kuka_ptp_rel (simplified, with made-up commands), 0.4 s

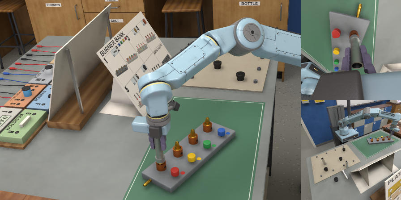R joints -22 61 41 53 -63 91 -60, 596 412 114, 0 0 -100, 100 -3 0, 21. Torso joints 518. Base. Camera 261 1320 860, 31 -80 -52, -95 -30 -11

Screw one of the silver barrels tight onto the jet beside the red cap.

PTP_REL {A1 -1.04, A2 -0.09, A3 -2.09, A4 -0.96, A5 1.88, A6 -0.08, A7 13.28}
GRIP(11.6)
